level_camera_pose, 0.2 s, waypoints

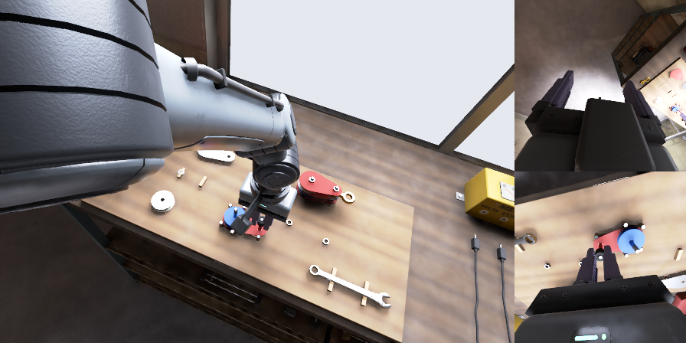R 60 557 268, 1 100 0, -93 0 38, 17. L -654 283 581, 0 100 0, 100 0 5, 94. Camera 632, 7 82 57, 100 -9 0
R515639317501600500407500538017 L336571395500600500600500505094

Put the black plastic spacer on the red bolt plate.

R515641317501600500407500538010
